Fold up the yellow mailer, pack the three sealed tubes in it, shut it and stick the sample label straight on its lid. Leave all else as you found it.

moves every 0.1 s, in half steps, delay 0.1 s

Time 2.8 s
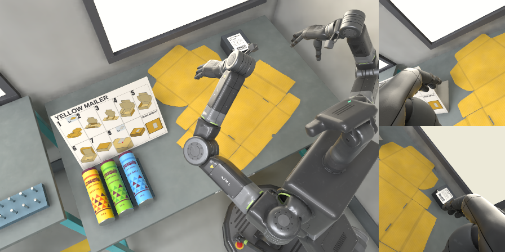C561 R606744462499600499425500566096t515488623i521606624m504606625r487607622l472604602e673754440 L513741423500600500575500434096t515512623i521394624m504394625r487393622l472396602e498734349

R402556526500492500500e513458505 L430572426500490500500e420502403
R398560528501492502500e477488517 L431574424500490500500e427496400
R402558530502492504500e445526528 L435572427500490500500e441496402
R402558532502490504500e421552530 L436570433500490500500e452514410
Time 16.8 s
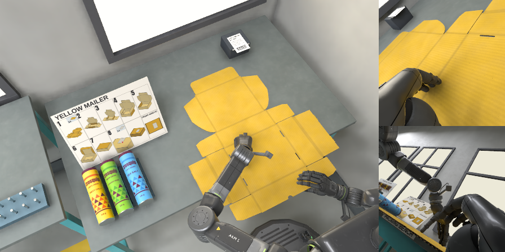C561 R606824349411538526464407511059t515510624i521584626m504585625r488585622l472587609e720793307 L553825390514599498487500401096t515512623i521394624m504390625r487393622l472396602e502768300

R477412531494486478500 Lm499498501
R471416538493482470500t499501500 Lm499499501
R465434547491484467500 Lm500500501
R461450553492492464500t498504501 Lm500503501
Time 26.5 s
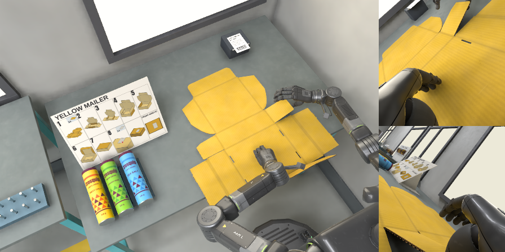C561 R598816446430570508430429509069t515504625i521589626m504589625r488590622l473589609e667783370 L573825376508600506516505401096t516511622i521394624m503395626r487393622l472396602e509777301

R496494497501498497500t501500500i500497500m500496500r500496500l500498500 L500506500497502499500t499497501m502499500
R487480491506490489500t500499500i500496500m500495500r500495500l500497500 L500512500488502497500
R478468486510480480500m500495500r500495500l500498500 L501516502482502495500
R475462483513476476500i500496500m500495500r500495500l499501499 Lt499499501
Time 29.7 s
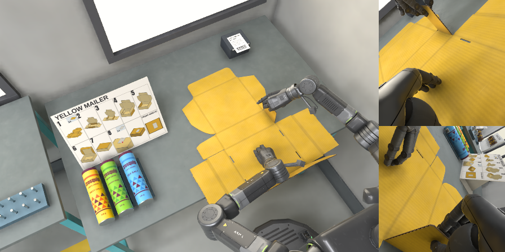C561 R580806433480594527409493458000t516528623i520541622m503543623r488547622l472587610e663771378 L574825376508600502516500401096t515512623i521394624m504392624r487393622l472396602e510777303

R501502502t502526490l500501500
R509498482499500494500l500501500 Lm502497501
R521494455497498484500l500501500
R531494435492496482500
R538500425484498485500 Lm501497502
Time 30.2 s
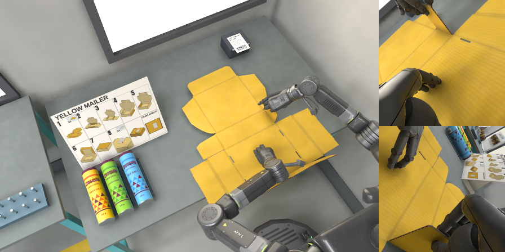C561 R581805430484595527409497458000t514529623i520541622m503543623r488547622l472588610e666771378 L574825376508600502516500401096t515512623i521394624m504393624r487393622l472396602e510777303

R538512425482506491500t507524491i498485491m502494496
R533526429481512491500
R526538437478520490500
R516544449474526492500
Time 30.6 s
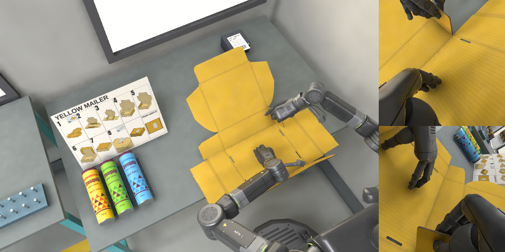C561 R589807414492598517407500462000t513530622i520543623m503543623r488547622l472588609e677775374 L574825376508600502516501401096t515512623i521394624m504393625r487393622l472396602e510776303

R509554458472530493500
R503562463472530493500t507523492i497483490m502493496
R500552476479522492500 Lm501498501
R499532489
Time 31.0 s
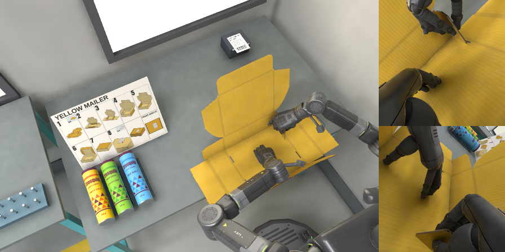C561 R591815407498600504402499479000t514530622i521542623m504543623r488547622l472588609e679779371 L574825376508600502516501401096t515512623i521394624m504392625r487393622l472396602e510776303

hold
hold
Lm501499500
R500508500 L499506498t500497501i500504501m500504500r500504500l500503502
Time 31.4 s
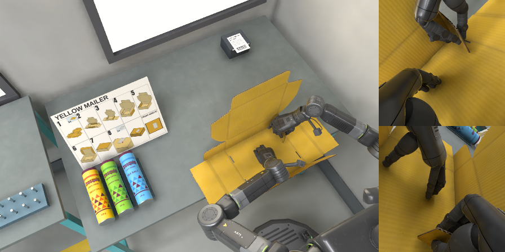C561 R591818405500600499401500483000t515530622i521542623m504543623r488547622l472588609e679780370 L574825376508600502516501401096t515512623i521394624m504392625r487393622l472396602e510776303

R500518500 L499468498t500491501i500509501m500511500r500510500l500507504
R502526499 L488434499491500495500t500489501i500513501m500514500r500512500l500509504
R504522498 L459422497496496495500t500488500i500513500m500512500r500512500l501509504e464456493
L427442490500492496500t500489500i500512500m500512500r500512500l501508503e447458467
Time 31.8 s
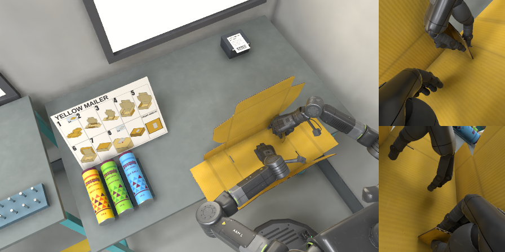C561 R591820405500600499401499483000t516530623i521542622m504542623r488547622l472588609e679781370 L572817376510600499516497401082t515502624i521406625m504404625r488404622l472404606e509774304

L406456488502488495500t500488500i500512500m500512500r500512500l500509502
L400462489503486492500t500486500i500512500m500512500r500512500l500512502
L399462492503486492500t500488500i500512500m500512500r500512500l500514501
L398462494504486494500t500489500i500507500m500512500r500511500l500512500
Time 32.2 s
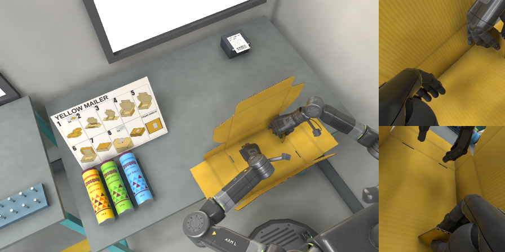C561 R591820405500600499401500483000t516530622i521542622m504542623r488547622l472588609e679781370 L554809374514599501524498403053t515487624i521421625m504418625r488419622l472416609e498767295

Rt505523492i497483489m501493495 L397464493504486494500t500492500i500505500m500505500r500505500l500504500
L399466492504486494500t500498500i500503500m500505500r500504500l500503500e462462436
L398468490504486494500t500498500
L402472499504486494500t500497500i500503500
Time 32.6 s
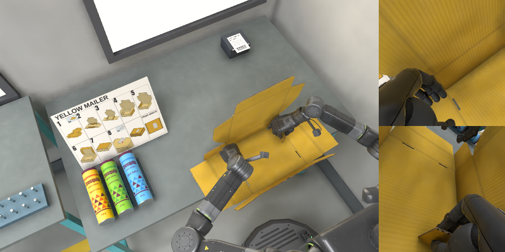C561 R591820405500600499401500483000t516529623i520541622m505542622r488547622l472588609e679781370 L532801372518598506535499406037t515480624i521428625m504428625r488428622l472425610e488758279

L408488521504486494500t499500500i500501500l500499500
R504514498 L414502547504488494500t500499500l500500499
L419512564504488494500
L433522560502488495500l500501500
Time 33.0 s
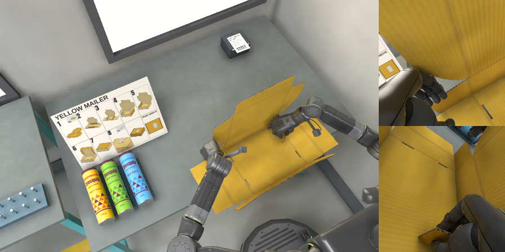C561 R591820405500600499401500483000t516529623i520541622m505542622r488547622l472588609e678781370 L514800379522597510543500410034t515478624i521429625m504429625r488428622l472426609e487757277

L462556533501492497500
L494578501e508528494
L520574467e501524473
L538544445500500504500e495514460
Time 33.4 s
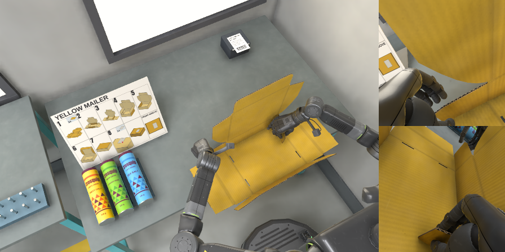C561 R591820405500600499401500483000t516529623i520541622m505542622r488547622l472588609e678781370 L509811382524597511546499411034t515478624i521429625m504429625r488428622l472426609e489761279

L557518432498500505500e495508460
L576500436496500506500
L593494454494500507500
L603494479495500509500
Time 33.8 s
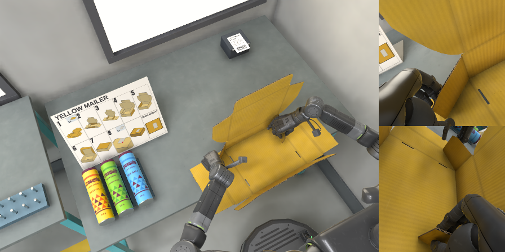C561 R591820405500600499401500483000t516529623i520541622m505542622r488547622l472588609e678781370 L523815369519598510546500411035t515478624i521427626m504429625r488428622l472426609e488764272

L604496509
L595498533497500504500
L585500555i501502500e547524591
L574502574i502501500e549516592
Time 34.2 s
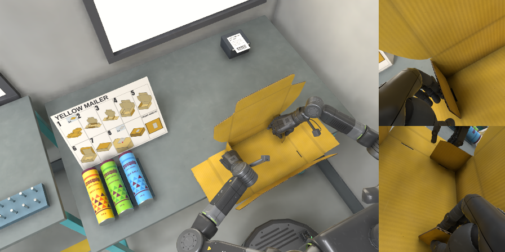C561 R591820405500600499401500484000t517528623i520541622m505539620r488547622l472588609e678781370 L541815373516598508547500412033t515478624i520430625m504429625r488428622l472426609e496770286

Ri497482489m500497499 L556502582e549508585
Ri498484490m500502502 L537502575
L515498546i501498500
Rt499526491i498485491
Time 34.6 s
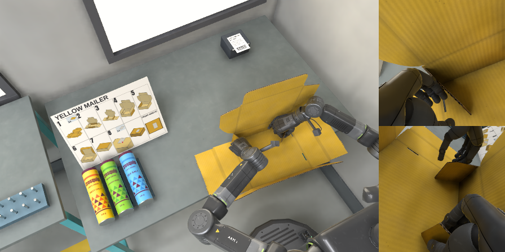C561 R592820406500600499401500484000t521527623i520540622m505537620r488547622l472588609e679781370 L549815386516598507547499411033t515478624i521431625m504429625r488428622l472426609e502771297

Li501498500
Rt498526491 L493492490i500498500
L485480463i500498500
L475466437
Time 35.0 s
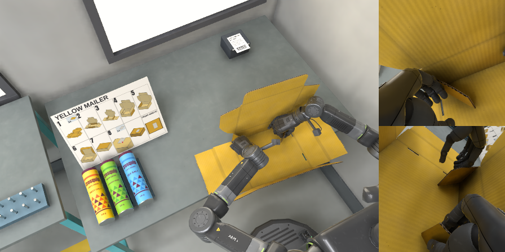C561 R592820406500600499401500484000t521527623i520540622m505538620r488547622l472588609e679781370 L549814386516598508546499411034t515478624i522429625m504429625r488428622l472426609e503771299

Rt497525492m500499500 L461458426i499500500
L451452432
L445444448
Rt496526491 L451446466
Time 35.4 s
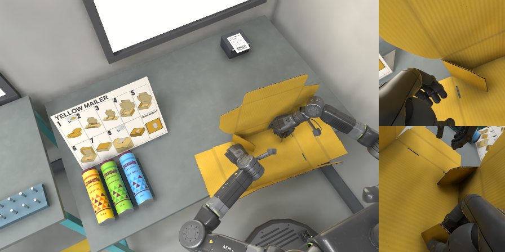C561 R591820406500600499401500484000t521527624i520540622m505538620r488547622l472588609e679781370 L541806373516598508546500411034t515478624i521428625m504429625r488428622l472426609e495768288

L470464483e478470477
hold
L499498498
hold
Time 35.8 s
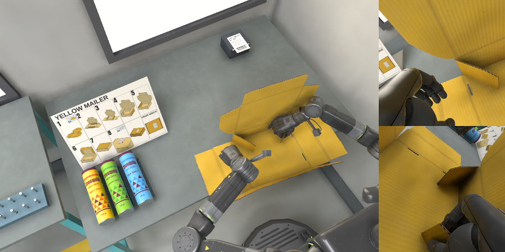C561 R591820405500600499401500484000t520527624i520540622m505538620r488547622l472588609e679781370 L536800370516598508546500411034t515478624i521428625m504429625r488428622l472426609e490762282

Rt495526491
hold
R499510494 L489500501
R499504494 L460506503497502504500
R499500494t494526491i498486491 L432516516495506504500
L427526547491512509500
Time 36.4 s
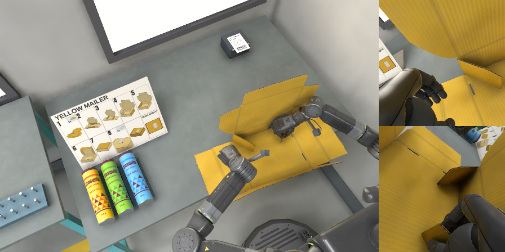C561 R591820405500600499401500484000t520527624i520540622m505538620r488547622l472588609e679781370 L533801370515599507546499411034t515478624i521428625m504429625r488428622l472426609e490761281

L437536573487514510500
Rt494524492 L448540588486516513500
L452540586488516512500
L459542574490514511500e530498565
